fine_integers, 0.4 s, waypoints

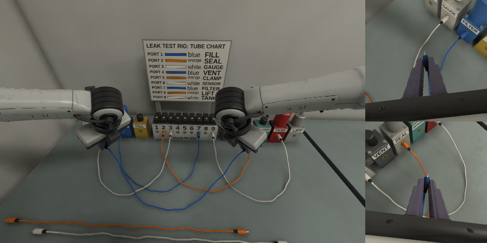R 512 -214 128, 32 -45 -84, -81 -58 0, 11. L 530 270 124, 34 43 -84, 77 -63 -1, 11. Base. Head 0 38. Camera 156 0 517, 79 0 -62, 0 -100 0
51242,-21396,12764,24739,-12693,7338,1110,52978,27015,12377,-25262,-11949,-7468,1122,0,0,0,-15,6646

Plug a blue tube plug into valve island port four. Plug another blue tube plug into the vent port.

56687,-21180,11649,28089,-6744,8420,0,58282,11967,11728,-28499,-5777,-8449,0,9,-1,1,8,6646
